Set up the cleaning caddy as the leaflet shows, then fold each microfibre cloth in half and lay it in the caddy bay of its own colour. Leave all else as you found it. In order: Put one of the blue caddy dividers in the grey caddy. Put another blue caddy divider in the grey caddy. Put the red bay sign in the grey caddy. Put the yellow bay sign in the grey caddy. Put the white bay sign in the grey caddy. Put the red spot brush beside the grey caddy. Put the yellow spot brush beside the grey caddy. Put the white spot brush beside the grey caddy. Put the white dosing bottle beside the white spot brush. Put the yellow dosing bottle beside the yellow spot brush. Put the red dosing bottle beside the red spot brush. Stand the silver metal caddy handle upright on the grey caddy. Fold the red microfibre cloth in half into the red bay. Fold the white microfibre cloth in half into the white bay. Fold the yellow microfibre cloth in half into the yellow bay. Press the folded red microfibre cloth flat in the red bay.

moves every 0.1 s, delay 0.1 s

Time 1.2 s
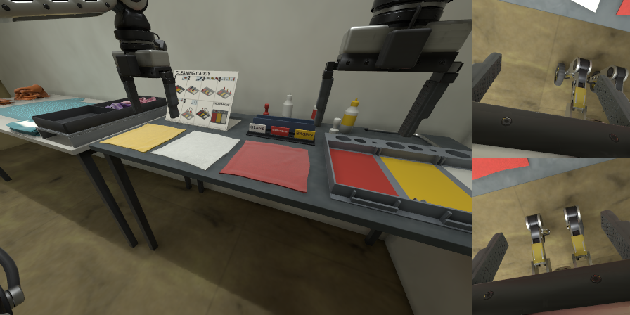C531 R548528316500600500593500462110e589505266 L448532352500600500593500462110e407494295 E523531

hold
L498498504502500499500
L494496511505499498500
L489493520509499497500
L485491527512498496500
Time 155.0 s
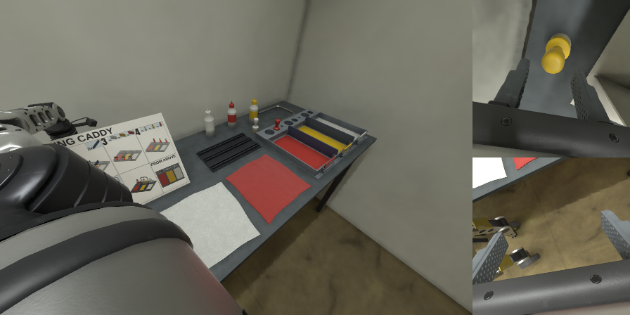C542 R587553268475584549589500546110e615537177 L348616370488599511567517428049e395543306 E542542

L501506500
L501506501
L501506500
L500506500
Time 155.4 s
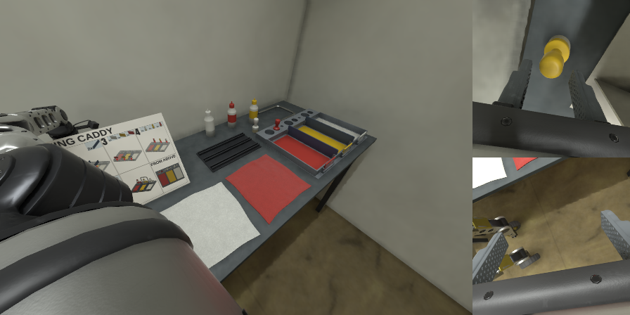C542 R587553268475584549589500546110e615537177 L348618370487599511567517428044e395545307 E542542

L500506499
L500505500
L500505500
L500505501
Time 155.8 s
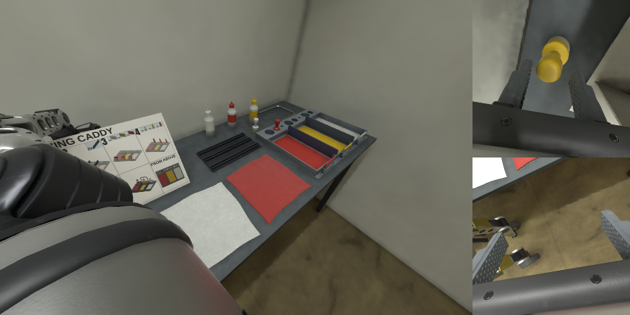C542 R587553268475584549589500546110e615537177 L348621369487599511567517428044e396546307 E542542

L500503500
hold
hold
L499500499500500500495
L499500499500500500488
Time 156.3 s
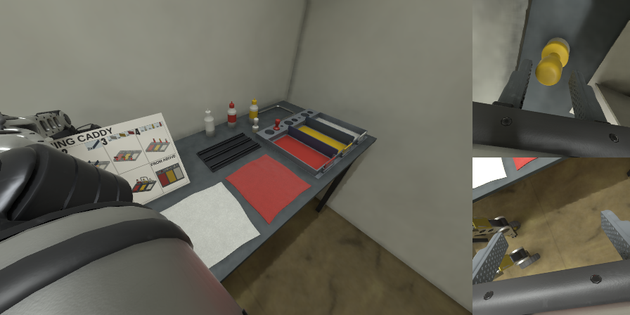C542 R587553268475584549589500546110e615537177 L348622370487599511567517428044e396547308 E542542

L498500499
hold
L499500500
hold
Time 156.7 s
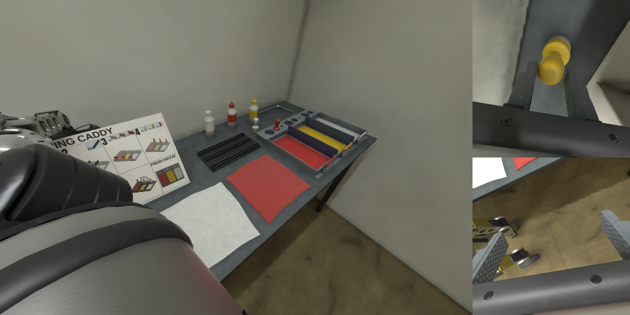C542 R587553268475584549589500546110e615537177 L347622369487599511567517428032e396547308 E542542

L500500500500500500494
hold
hold
hold
L500500500500500500490
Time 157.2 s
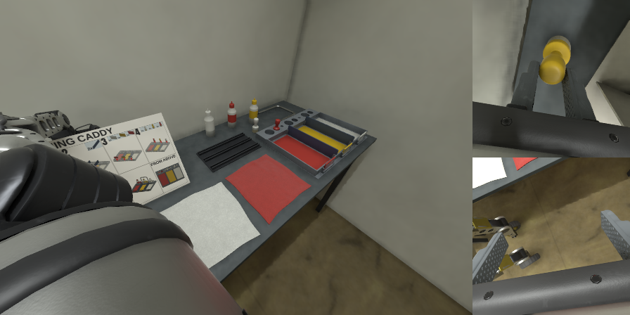C542 R587553268475584549589500546110e615537177 L347622369487599511567517428028e396547308 E542542

L500500500500500500490
L499500500500500500490
L499499500
hold
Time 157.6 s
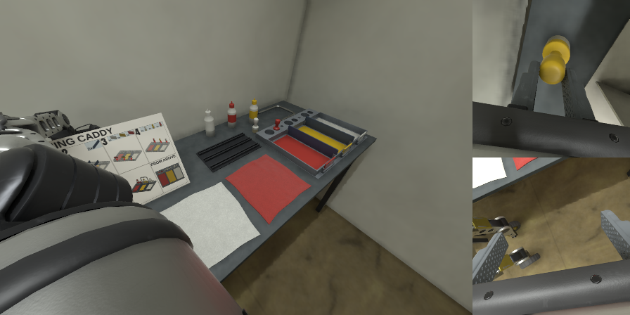C542 R587553268475584549589500546110e615537177 L347622369488599511567517428027e396547308 E542542

L500499500
L500499500
hold
hold
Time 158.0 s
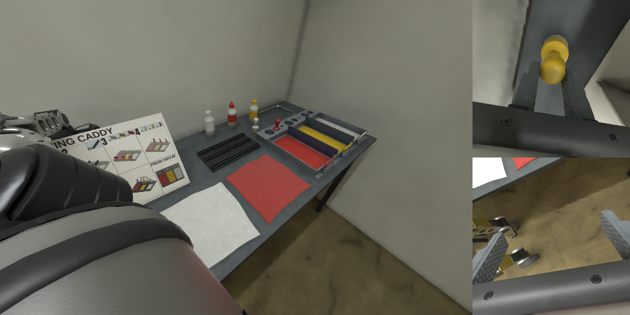C542 R587553268475584549589500546110e615537177 L347621369487599511567517428026e396547308 E542542

hold
L500493500
L500486500
L500482500
L501482500
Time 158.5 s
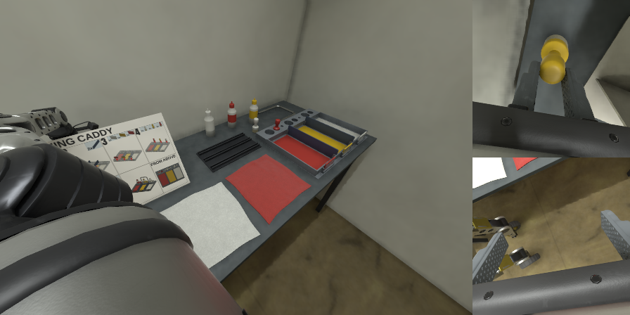C542 R587553268475584549589500546110e615537177 L347619369487599511567517428026e395545307 E542542

L502481500
L502477499
L502468498
L502460498
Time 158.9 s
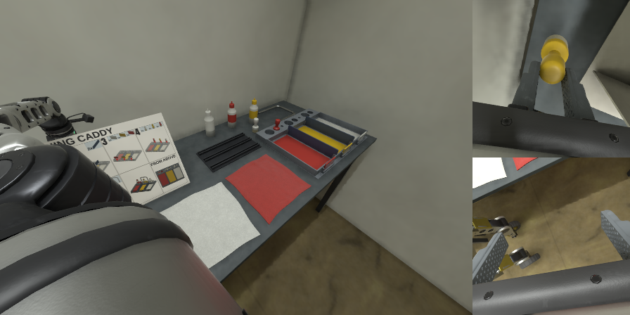C542 R587553268475584549589500546110e615537177 L348610369487599511567517428026e393541303 E542542

L501457498
L501457499
L502457500
L504457501501500500500
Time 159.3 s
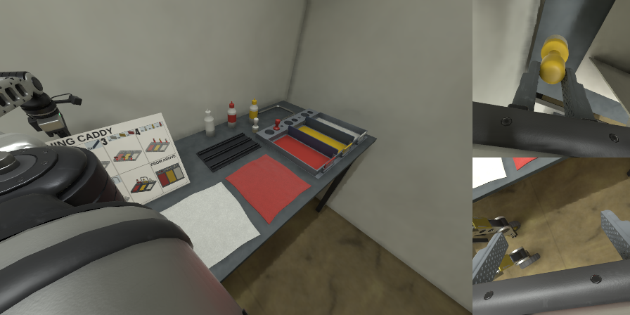C542 R587553268475584549589500546110e615537177 L348592368487599511567517428026e391534299 E542542

L504458499
L502458497
L503458495
L505458494
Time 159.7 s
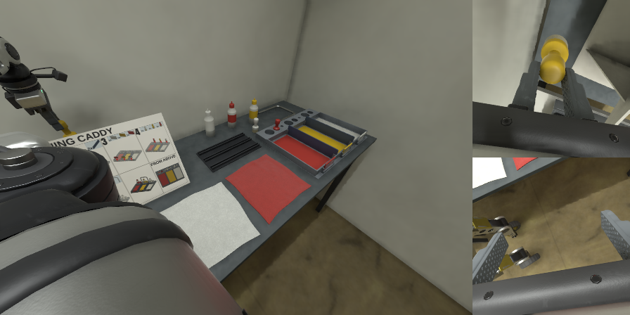C542 R587553268475584549589500546110e615537177 L350575368487598512567518428026e391529298 E542542

L506458493
L507459493
L512464494
L518471495499501500500
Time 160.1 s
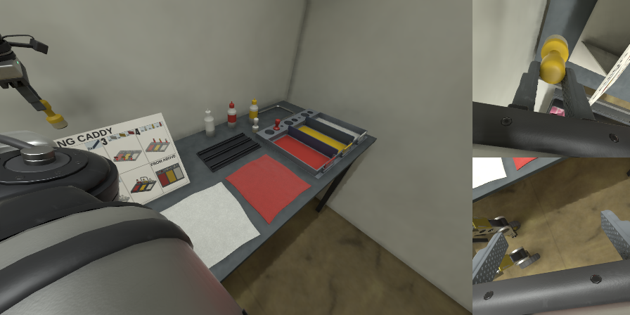C542 R587553268475584549589500546110e615537177 L352554365487598512567518428026e392522298 E542542

L528482497499502499500
L537491498499503499500e497493486
L542498499499504499500e497491485
L543501499499504498500e498490487
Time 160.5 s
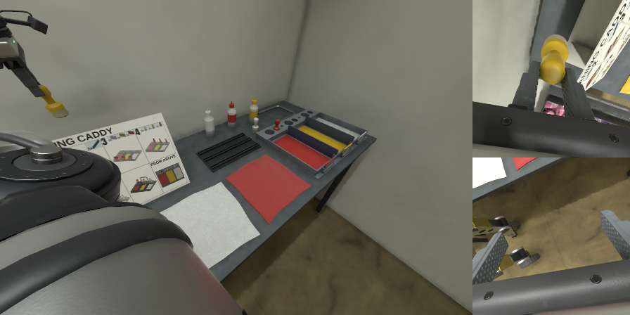C542 R587553268475584549589500546110e615537177 L364545364487598512565517426026e391518294 E542542

L544502500499504498500e500490491
L544503500499504498500e501493495
L544502501499504498500e502492499
L541501501499503498500e503489501
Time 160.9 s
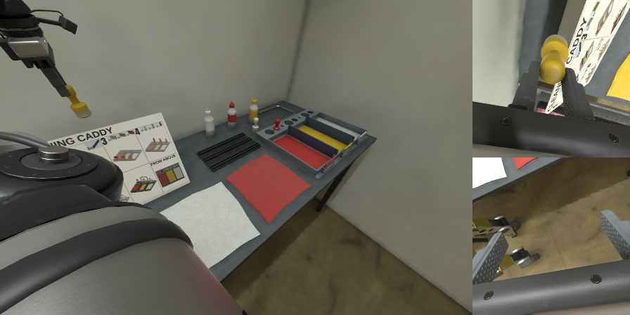C542 R587553268475584549589500546110e615537177 L382546364489599511560515422026e391514289 E542542

L526501501499502499500e503492502
hold
hold
L500500500
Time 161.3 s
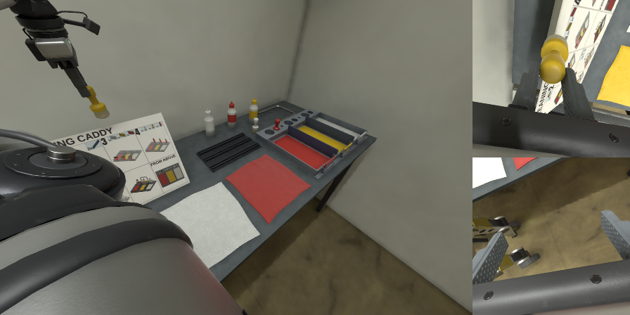C542 R587553268475584549589500546110e615537177 L394546364490599510558514420026e392511290 E542542

L503500500
L519499500499501499500
L536499500499503499500
L545500500499504500500
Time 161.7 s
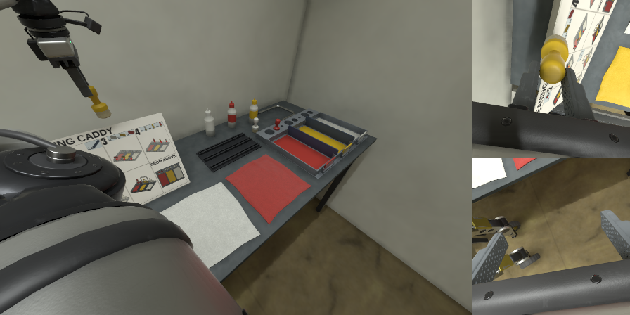C542 R587553268475584549589500546110e615537177 L397546364492599510558513419026e392511290 E542542

L545502500499504499500e505494510
L543504502499504498500e508490511
L540505504499503498500e508494514
L540507508499503499500
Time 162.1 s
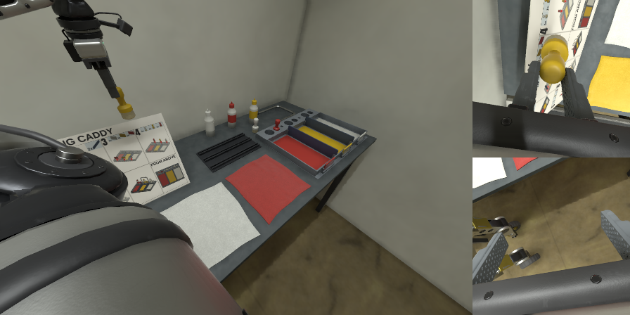C542 R587553268475584549589500546110e615537177 L416547365493599509553511416026e395509294 E542542

L540509511499503499500
L541510510499503499500
L543509508499503499500e514504525
L543510509499503499500e517498524
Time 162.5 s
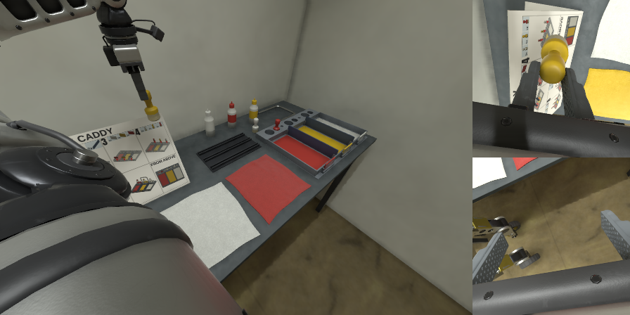C542 R587553268475584549589500546110e615537177 L433550369494600507550509414026e399512305 E542542

L543511510499503499500e519499526
L543511510499503498500e521498525
L542510509499503498500e524490521
L543510508499503499500
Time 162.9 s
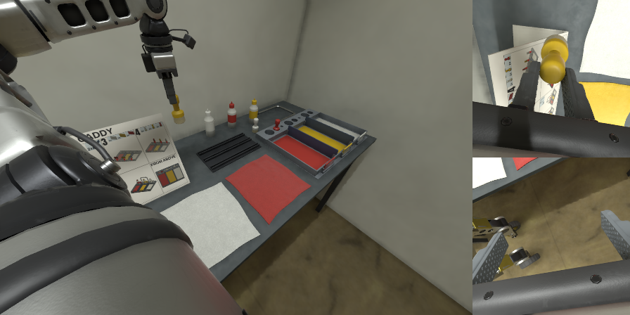C542 R587553268475584549589500546110e615537177 L451555373496600505546507411026e407511316 E542542

L543510507499503499500
L542510507499503498500e530487516
L542510508500503498500e531489515
L542509509500503499500
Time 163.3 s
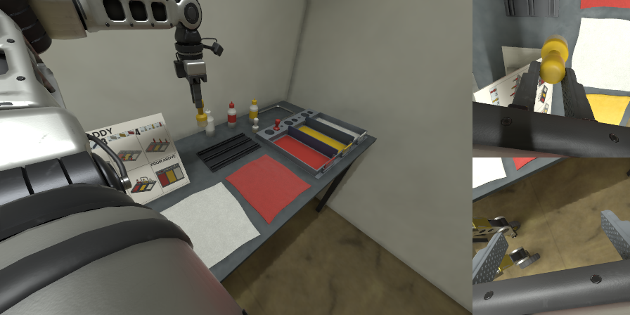C542 R587553268475584549589500546110e615537177 L469560376497600503542504409026e419504324 E542542

L542508509499503499500
L543509509499503499500
L543510509499503498500
L543509508500503498500
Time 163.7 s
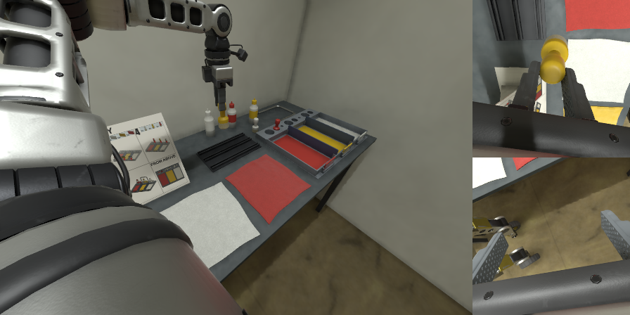C542 R587553268475584549589500546110e615537177 L487564379498600501539502408026e436500330 E542542

L540508507500503499500
L530506506500502499500
L518504505500502499500
L508502502
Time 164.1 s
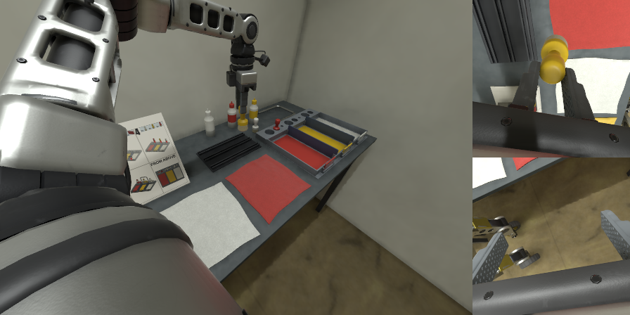C542 R587553268475584549589500546110e615537177 L503567382499600500535501406026e451500335 E542542

L502501500500500500500
L500500500
hold
B500500499
B500500489
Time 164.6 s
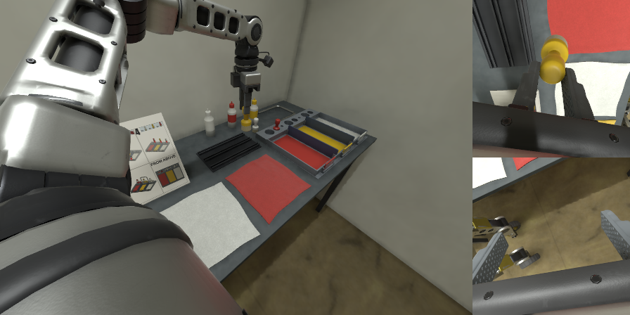C542 R587553268475584549589500546110e615537177 L505568383500600500535500406026e453501335 E542542

B500500472
R501500499 L502499499 B500500455
B500500447
B500500448
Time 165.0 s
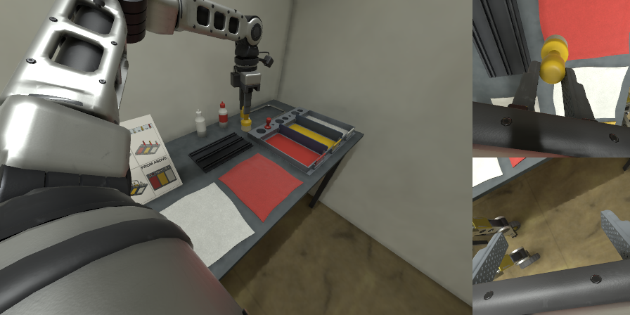C542 R587553267475584549589500546110e615537177 L506568383500600500535500406026e453501335 E542542

B500500459
B500500477
L499500501 B502500494
R499500501 L498500501 B507500501
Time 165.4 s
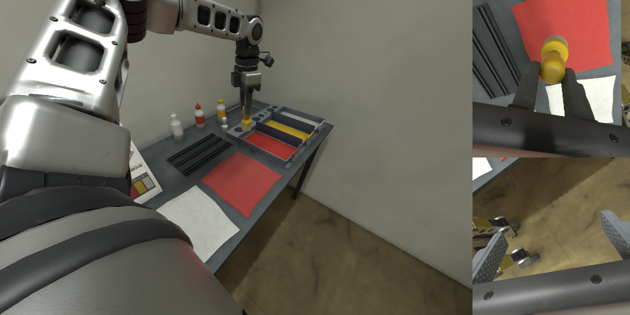C542 R587553267475584549589500546110e614537177 L506568383500600500535500406026e453501335 E542542

B514500502
L501501501 B521500500
B528500500
B535500500
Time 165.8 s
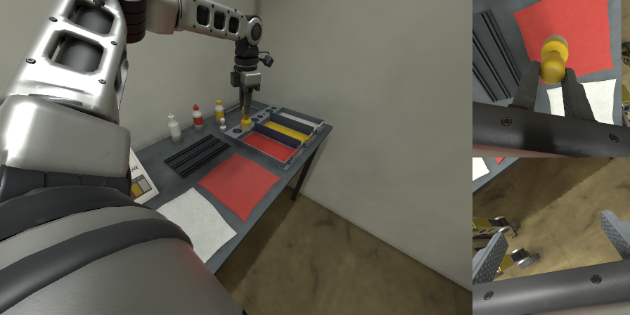C542 R587553268475584549589500546110e615537177 L505568383500600500535500406026e453501335 E542542

B541500500
B547500500
B552500500
B557500500
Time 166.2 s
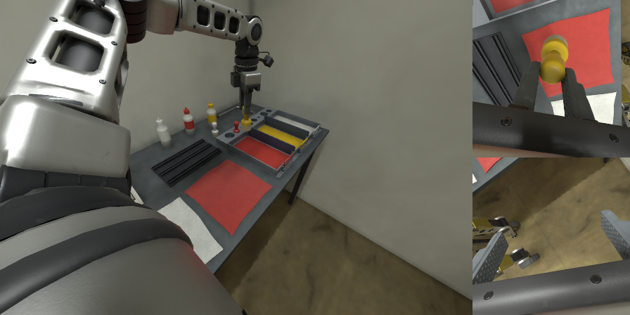C542 R587553268475584549589500546110e615537177 L506568383500600500535500406026e453501335 E542542

B561500500
B564500500
B567500500
B570500501
